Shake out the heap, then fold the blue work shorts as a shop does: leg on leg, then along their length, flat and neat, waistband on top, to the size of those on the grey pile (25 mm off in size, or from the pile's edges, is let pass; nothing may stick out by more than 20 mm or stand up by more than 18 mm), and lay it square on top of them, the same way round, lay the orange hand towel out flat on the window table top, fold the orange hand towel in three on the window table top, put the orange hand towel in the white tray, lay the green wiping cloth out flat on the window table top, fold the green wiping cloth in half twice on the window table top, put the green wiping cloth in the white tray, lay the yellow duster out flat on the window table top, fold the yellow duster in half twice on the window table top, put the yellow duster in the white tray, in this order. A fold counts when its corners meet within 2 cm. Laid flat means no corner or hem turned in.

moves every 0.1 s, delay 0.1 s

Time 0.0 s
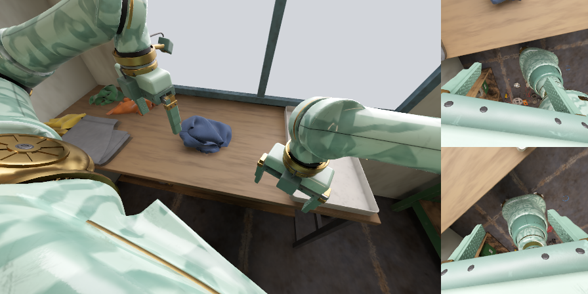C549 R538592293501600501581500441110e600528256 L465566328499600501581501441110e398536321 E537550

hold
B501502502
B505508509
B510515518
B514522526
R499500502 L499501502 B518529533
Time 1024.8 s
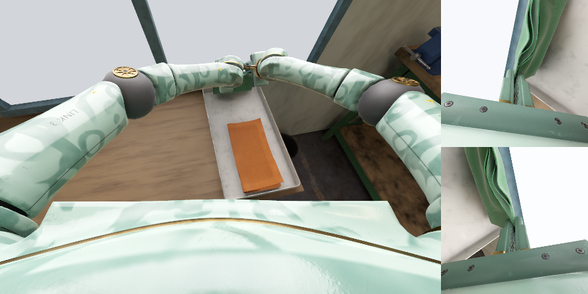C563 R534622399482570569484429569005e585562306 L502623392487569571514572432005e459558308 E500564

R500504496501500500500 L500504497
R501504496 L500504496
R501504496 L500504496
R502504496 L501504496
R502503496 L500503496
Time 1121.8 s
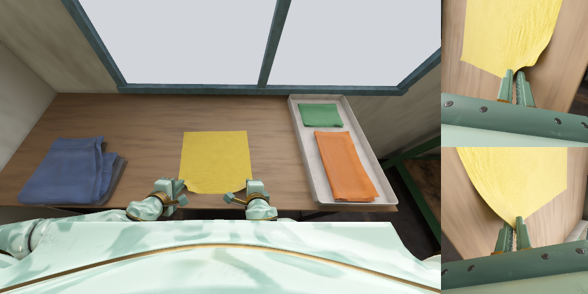C559 R530651299498575566500434575008e596605234 L466652300527571565500567426008e386587245 E500560

R500499499499499501509 L500499499499500500510
R501499498498499502500 L499499498498500500500
R501499497496498503500 L499500497496501500500
R500499493493497504500 L500500493493501500500
R501500490489497505500 L500500489490500500500
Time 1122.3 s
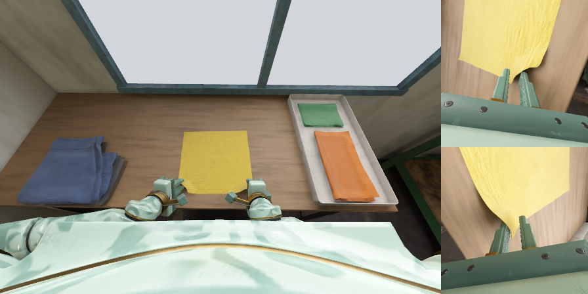C559 R530651298494577564500436577018e598604235 L466651299527573563500565424018e386586246 E500560

R502501488487497506500 L500500487489500501500
R501501487487496506500 L499500487488500501500
R501500487487496506500 L500500487488500500500
R501497488486497506500e512493510 L500497489488500500500
R502490493486498504500 L498491493487499501500
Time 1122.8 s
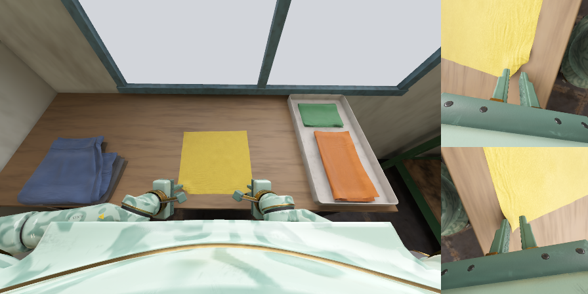C559 R531651292482588544500455589018e604601236 L465651292527584547500549413018e384584248 E500560

R503483498486499502500 L497485498486499502500
R503478500486499501500 L497480500486499503500
R503476501486500500500 L497477500486500503500
R502480502489500500500 L497480500489500502500
R502487501492500500500 L498486501492499502500
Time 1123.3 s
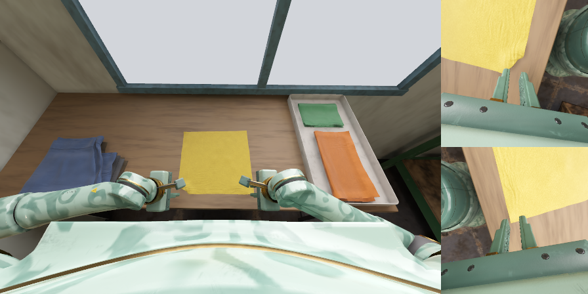C559 R532642290478595521500479598018e606599244 L464643290523594525499526403018e383580256 E500560

R501493500 L499493500
hold
hold
hold
hold
hold
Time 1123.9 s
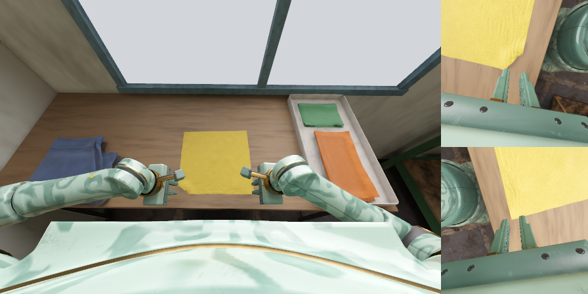C559 R532638291478597514500486599018e605599248 L463639290521596519500519402018e383579259 E500560

hold
L507502501498500502505
L514505503496500504516
L520510506495500507500
L524513506494499509507
L524512505494499509500
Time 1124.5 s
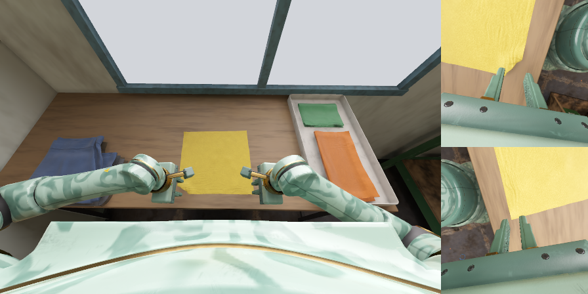C559 R532638291478597514500486599018e605599248 L469642292516598514499514401034e391584265 E500560

L520512503494499507500
L513512502496499505500
L508512500497500503500
L506513499498500502500
L505513499498500501500
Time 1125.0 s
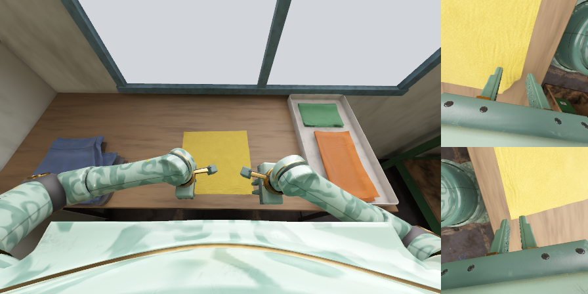C559 R532638291478597514500486599018e605599248 L478649293504600505499505400041e406591273 E500560

L505510500499500501500
L504508501499500501500
hold
hold
hold
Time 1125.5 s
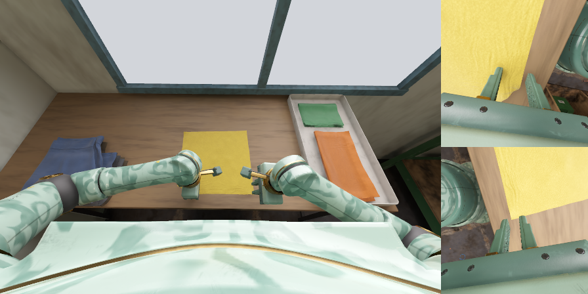C559 R532638291478597514500486599018e605599248 L480654294502600502499502400041e410593274 E500560

hold
L500501500
L500502500
L500503499
L500503499
L500502500
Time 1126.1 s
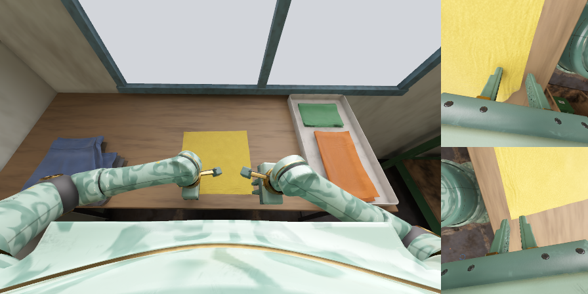C559 R532638291478597514500486599018e605599248 L480655293502600502499502400041e410593274 E500560

L500502500
L500502500
L500502499
L500502499
L500503499
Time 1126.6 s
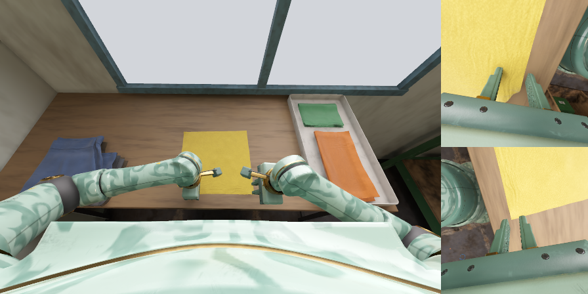C559 R532638291478597514500486599018e605599248 L480656294502600502499502400041e410593273 E500560

hold
hold
L500503500499500500494
L500502501
L500502502499500500493
L500502503
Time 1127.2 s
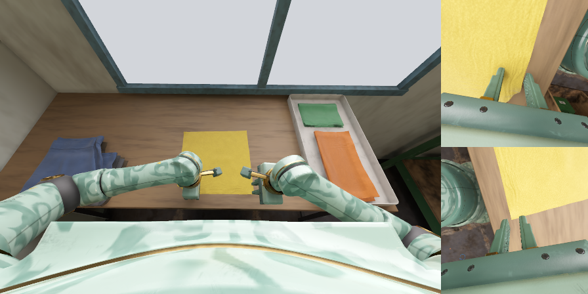C559 R532638291478597514500486599018e605599248 L480656294502600503499503400029e410593273 E500560

L500502503500500500495
L500502503
L500502503500500500495
L500502504
L500502503500500500495
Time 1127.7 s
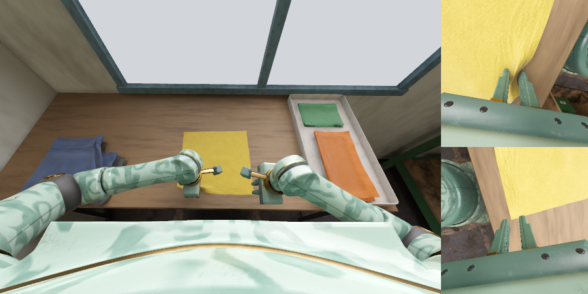C559 R532638291478596514500486599018e605599248 L480656296502600503499503400017e410593274 E500560

L500502503
L500502503500500500496
L500502504
L500502503500500499495
L500501503
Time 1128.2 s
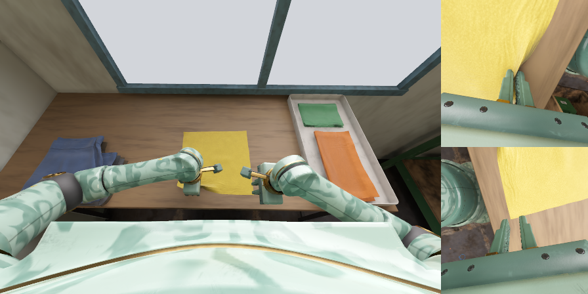C559 R532638291478596514500486599018e605599248 L480656298502600503499503400002e411593275 E500560

L499502502
hold
hold
L500502502
hold
hold
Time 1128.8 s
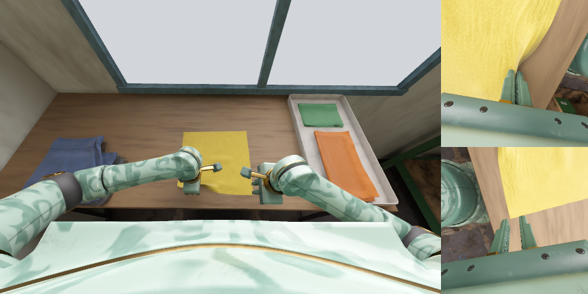C559 R532638291478596514500486599018e605599248 L480656298502600503499503400002e411593275 E500560

hold
L500496500503500500500
L500492501507500500500
L500486501512499500500
L500481500515499500500
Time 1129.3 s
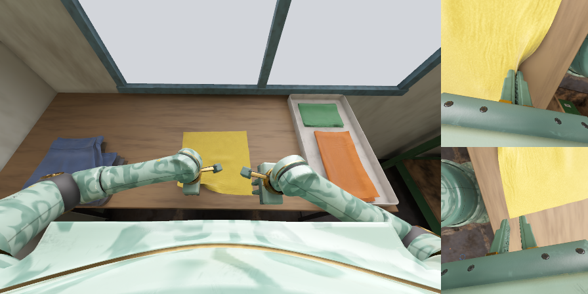C559 R532638291478597514500486599018e605599248 L480654298502599510499510400002e410593274 E500560

L499480500517500501500
L499482501517500501500
L500484502517500500500
L500484502517500500500
L500487502514500500500
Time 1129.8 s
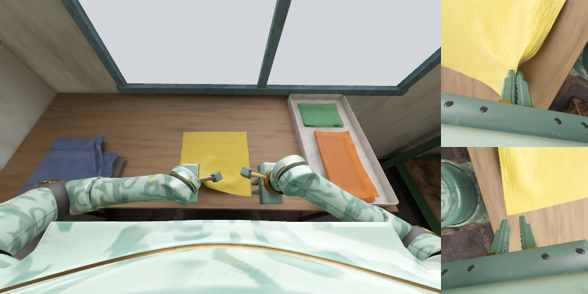C559 R532638291478596514500486599018e605599248 L480644299502592540500540408002e407594270 E500560

L500490502510500500500
L500495501505500500500
hold
hold
hold
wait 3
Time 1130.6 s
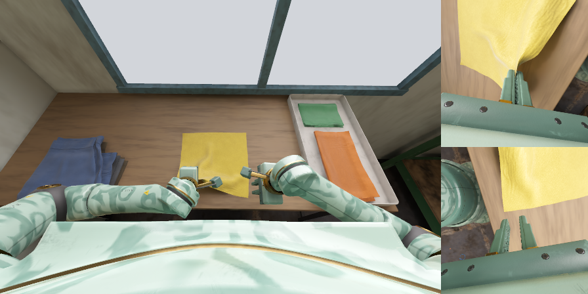C559 R532638291478597514500486599018e605599248 L480641300502586550500550414002e407595268 E500560

hold
L500499500500499502500
L500499500500498504500
L501500500500496507500
L501500500499495508500
L501499500499495509500
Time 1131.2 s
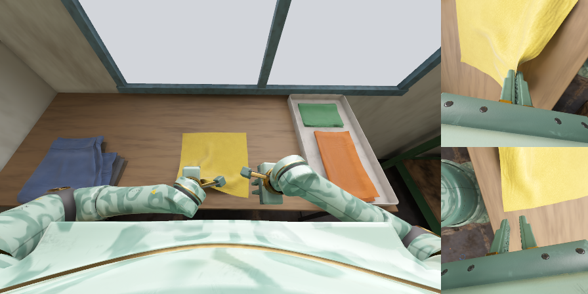C559 R532638291478597514500486599018e605599248 L480641300494586550500550413002e411597267 E500560

L500499500499495510500
L500499499499495510500
L500500499499495509500
L500500499500496508500
L500499500500497506500
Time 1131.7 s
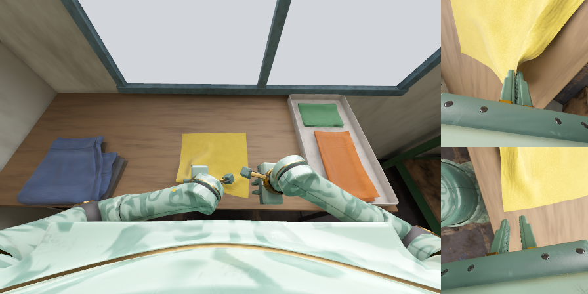C559 R532638291478597514500486599018e605599248 L480640300475585546499548412002e423605261 E500560

L500499500
hold
hold
hold
hold
R497501499499500503503
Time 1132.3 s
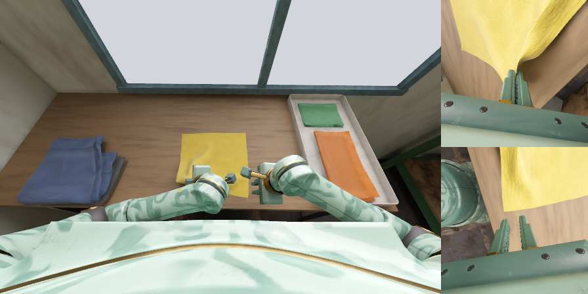C559 R532638291478596514500486599018e605599248 L480640300471584546499548412002e428607258 E500560

R493502498499501506510
R488503497499503510500
R485504496499503513507
R484505496499503514500
R484506496499504514508
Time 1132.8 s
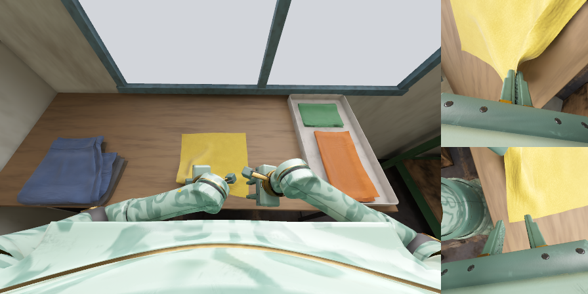C559 R527640289463592513506489599035e606599245 L480640300471584546499548412002e428607258 E500560

R484505496499504515500
R483504495499504515507
R482503495499503515500
R482503495499503515507
R483503495499504515500
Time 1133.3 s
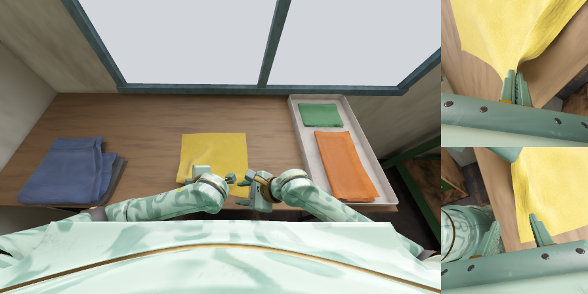C559 R518643287441580514515494599057e607599237 L480640300471584546499548412002e427607258 E500560

R484503495499504514503
R487502496499503512500
R492502498499502508500e497501492
R496501499499501504500
hold
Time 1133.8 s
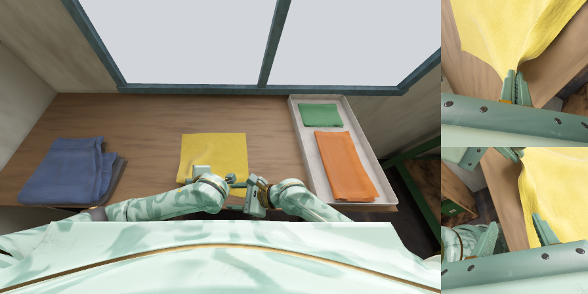C559 R511645285427566516521500598060e606599231 L480640300471584546499548412002e427607258 E500560

hold
hold
L500501499497500499500
L500502497494500497500e497499503
L500503495490500496500
L499504495487500495500
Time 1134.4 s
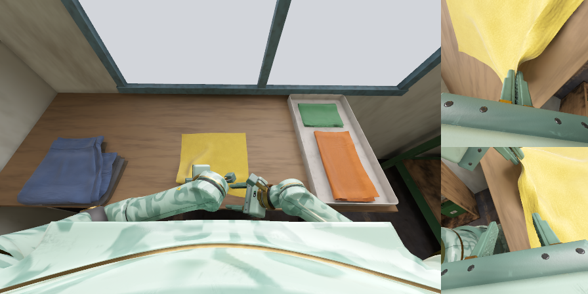C559 R511644285427566515521500598060e605599231 L480641299472586542500544410002e427606259 E500560

L499505494486501494500
L500505493486501494500
L500504493486501494500
L500504494485500494500e496497504
L499503494485500495500e493494511
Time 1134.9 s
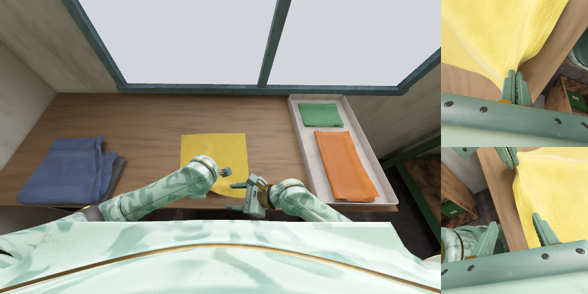C559 R511644285427566515521500598060e606599231 L480643296483597519502520402002e425606259 E500560

L499503495485501494500e489491517
L500503495486501494500e487490518
L499503494486500494500e488489516
L499502494485500494500
L499502494486501494500
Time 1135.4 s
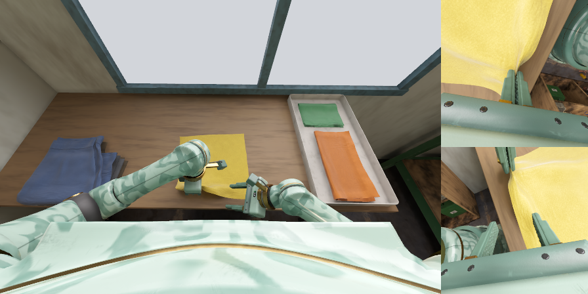C559 R511644285427566515521500598060e606599231 L480645293493600493502493400002e420602266 E500560

L500501495489501495500
L500501496492500497500
L500500498
hold
L500500500500500500500
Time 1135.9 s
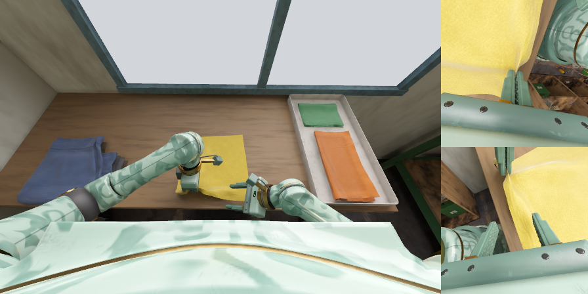C559 R511644285427566515521500598060e605599231 L480646291500597475500475403002e418600268 E500560

hold
hold
L499501500499500500500
L499503500498500499500
L499505500497500499500
L500507500496500499500
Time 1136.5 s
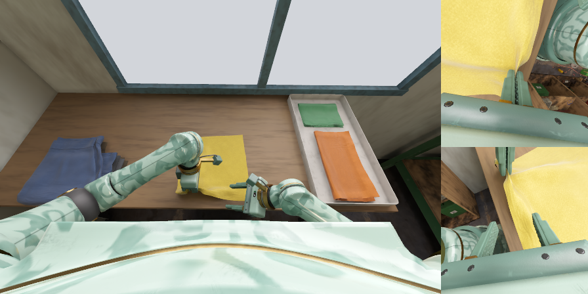C559 R511644285427566515521500598060e605599231 L479647291501597474500474403002e419600268 E500560

L500507501495499498500
L500506502496499498500
L500505504497500498500
L501503506498500499500
L502502507499499499500
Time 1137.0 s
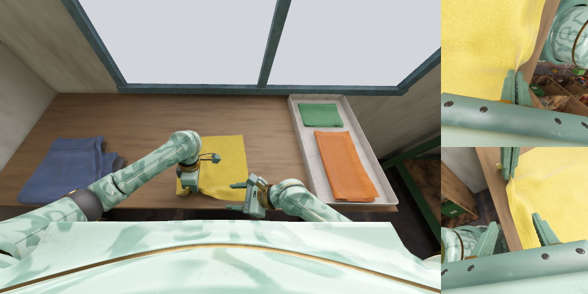C559 R511644285427566515521500598060e606599231 L479650292504594467500467406002e420601267 E500560

L502502507499499499500
L502502507
L502502508499500499500
L502503508
L502503507499500499500e507502500
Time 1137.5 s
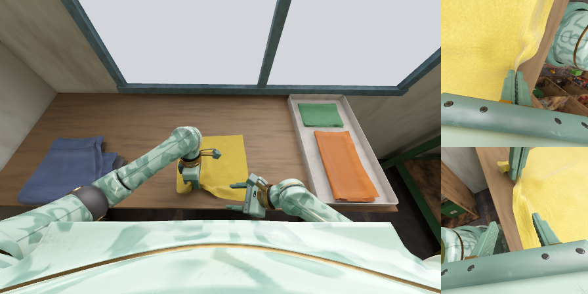C559 R511644285427566515521500598060e605599231 L480651296506593465500464407002e423601269 E500560

L502502505
L502501503500499499500
hold
L500500501500500500500
hold
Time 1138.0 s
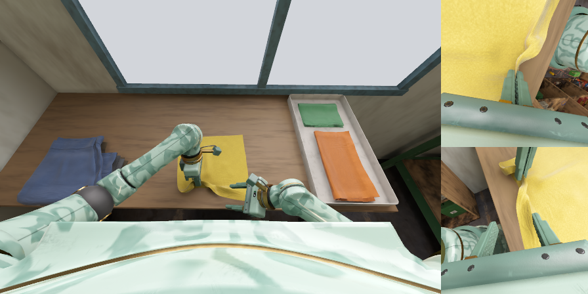C559 R511644285427566515521500598060e605599231 L481652298507593464500464407002e425601270 E500560

L500499500
L500499499
L499497497
L498495494501500501500
L498493491502501503500
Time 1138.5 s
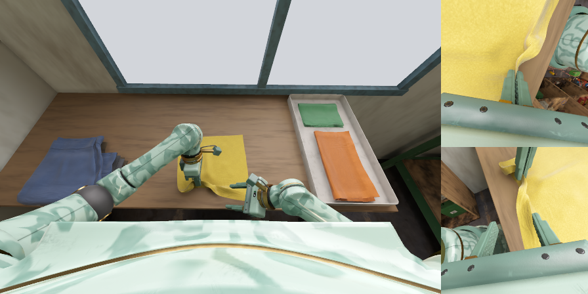C559 R511644285427566515521500598060e605599231 L481652298507593464500464407002e425601270 E500560

L498491489503501503500
L498490489503501503500
R500500499500500500505 L497490488503502503500
R501499498500499500500 L498492488502501502500
R502498497500497500500 L498495486502500501500
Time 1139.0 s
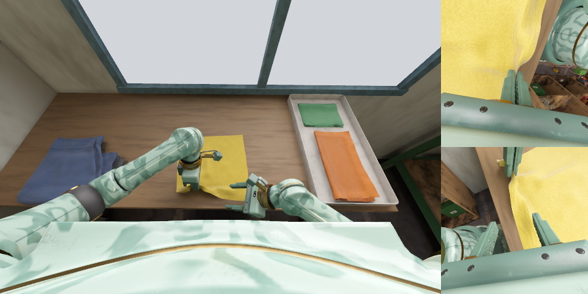C559 R511644285427566515521500598065e606599231 L480647293501595469500469405002e420600270 E500560

R502498496501496500500 L498498485
R502498495500496500503 L499499484501501501500e496503491
R503498494500496500500 L499500484
R504498495500495500500 L500501484501500500500
R503498495500495500500 L500501484
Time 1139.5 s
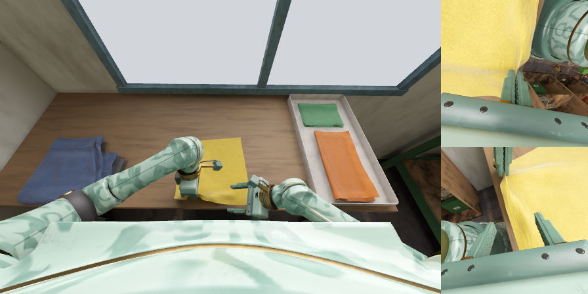C559 R512644283426566511514500599068e608598232 L479646285500596472500472404002e417601266 E500560

R503497495500496500505 L500500484501500500500
R503497494500496500500 L500500485501500500500
R504498495500495500500 L501501485502500500500
R503498496500496501500 L501503486503500500500
R503499496500498500500 L500506489505500500500e499507481
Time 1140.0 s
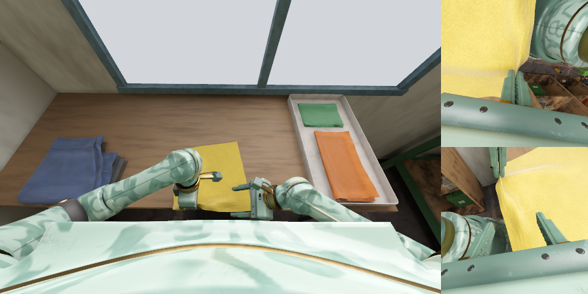C559 R514642280425566505506500600073e612595235 L479647277500597475500475403002e415602261 E500560

R501499497500499500500 L500509492508500500500
R500499499500499500505 L501511495511500500500
L501511497510500500500
L500508498507500500500
R500500500500500500497 L499504499504500500500
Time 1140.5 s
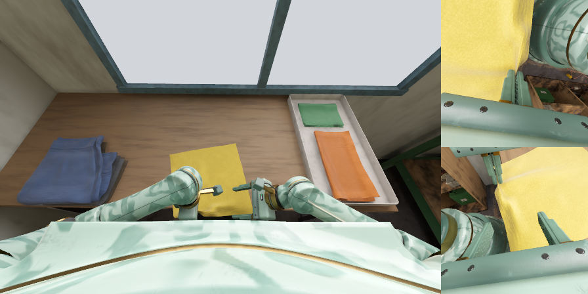C559 R515642279425566503503499600078e613594235 L480651273500599489500489401002e415605251 E500560

hold
L500500500
hold
hold
hold
L500500499501500500514
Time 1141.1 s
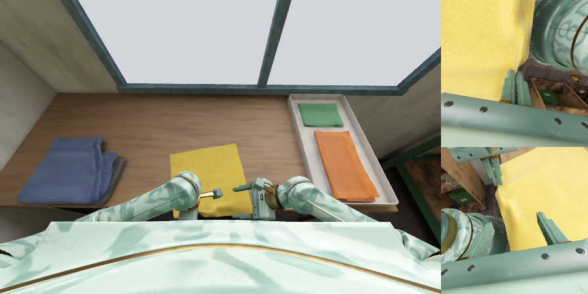C559 R515642279425566503503499600075e613594235 L480653273500600492500492400002e414605249 E500560

L500501499503500500511
L500501499504500500500
L500500499505500500509
L500499499505500500500
L499499499505500500511
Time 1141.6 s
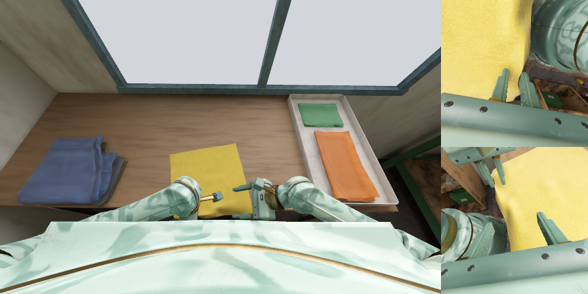C559 R515642279425566503503499600075e613594235 L480653272500600499500499400022e414605248 E500560

L499499499505500500500
L499497499504500500509
L497493500501500500500
L495489501499501500506
L493489501497500500500
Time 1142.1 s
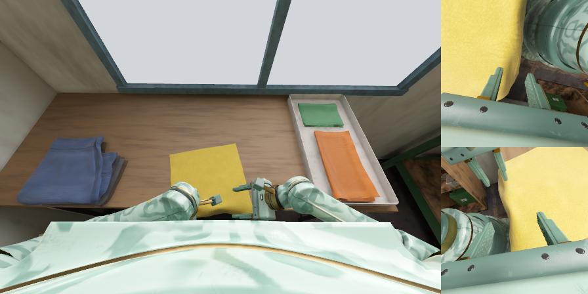C559 R515642279425566503503499600075e613594235 L479651272500600504500504400046e412605246 E500560

L491491501497500500500e495498499
L489494501497500500500
L487496500
L484499501499500500500
L483501501499500500500
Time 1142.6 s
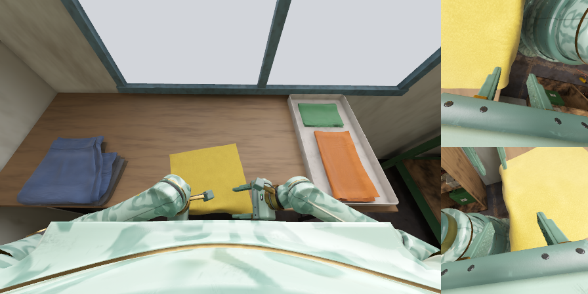C559 R515642279425566503503499600075e613594235 L473647273500600500500500400046e408603246 E500560

L483501501498500500500
L484501501
L488500501
L491500500
hold
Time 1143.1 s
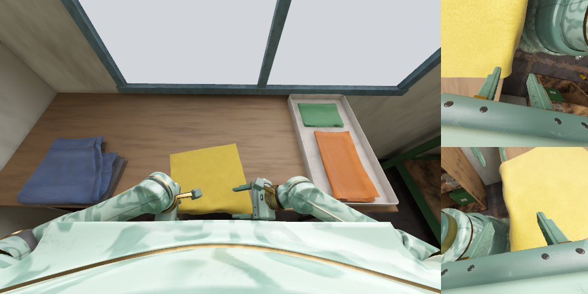C559 R515642279425566503503499600075e613594235 L465648273500600498500498400046e400599245 E500560

hold
L500499500
hold
hold
hold
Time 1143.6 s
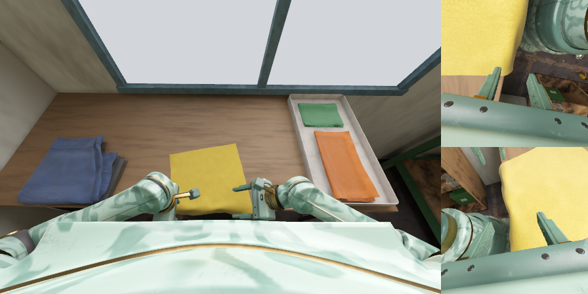C559 R515642279425566503503499600075e613594235 L464647273500600498500498400046e399598245 E500560

hold
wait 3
R498499506501500497493
R495498513502499493478
R493498520504498489500
R492497526505498486485
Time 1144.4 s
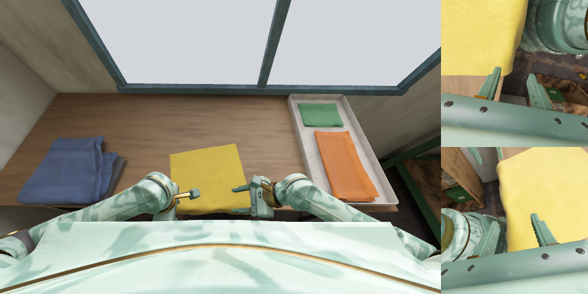C559 R514642282428569503503498600053e610596238 L464647273500600498500498400046e399598245 E500560

R492495528506499485500
R491494528506499485490 L500500500
R488496528506499485500 L500501500499501500500
R484500529506499486494e464509529 L500502501
R479506528506499487500 L500503501500503500500
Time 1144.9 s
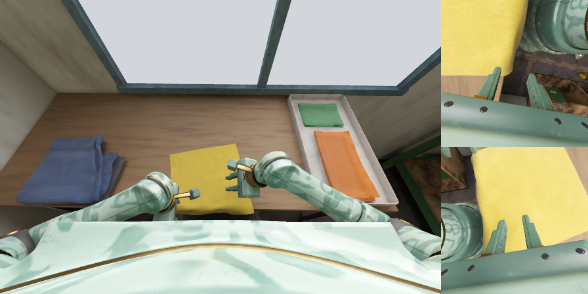C559 R509640296448585510498487599028e597602254 L464648273500600497499497400046e399598245 E500560

R475510526506500489494 L499503500500504500500
R474511525507500490500 L499503499500504500500
R474512525507500490494 L499503499500504500500
R474512525506501489500 L500504498500505500500
R475512525506501490500 L500504499500505500500
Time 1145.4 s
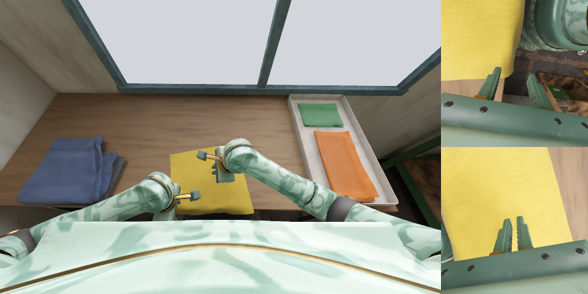C559 R496645311467592520493477597010e576605266 L464650273500600497493497400046e399598245 E500560

R477512523506500491500 L500504499500504500500
R481512520505500492500 L500505500500503500500
R488512512 L500508500
R496512504502500499503 L501509500
R500510500501500500503 L501507499
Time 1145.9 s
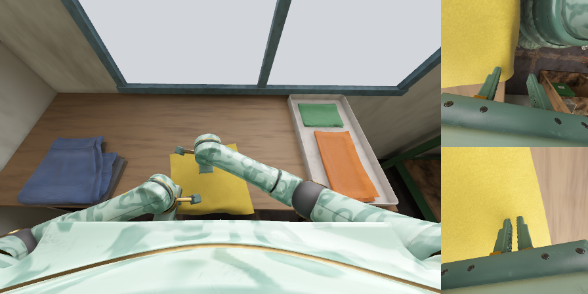C559 R485651322482594528490470595010e558602274 L464653273499600497486497401046e399598245 E500560

R501507499500500500495 L500505499
hold
hold
hold
hold
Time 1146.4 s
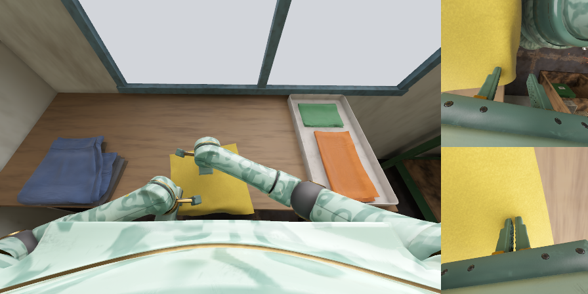C559 R485654322482594528490469595005e558602273 L464655273499600497486497401046e400598244 E500560

hold
hold
hold
hold
R500500500 L500500500
